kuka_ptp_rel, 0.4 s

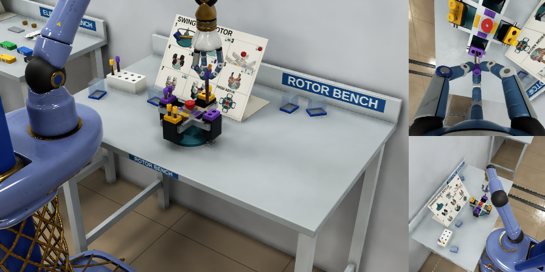R joints 2 31 -56 93 28 70 -51, 413 -309 249, 1 0 -100, 98 -21 1, 11, tips 0 -14 146, 12 7 146, -11 6 146. Torso joints 594. Base. Camera -783 -1144 943, 69 49 -53, 57 -82 -1

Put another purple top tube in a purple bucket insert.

PTP_REL {A1 3.31, A2 1.97, A3 1.53, A4 0.14, A5 1.51, A6 -1.74, A7 -2.65}
GRIP(0.0)
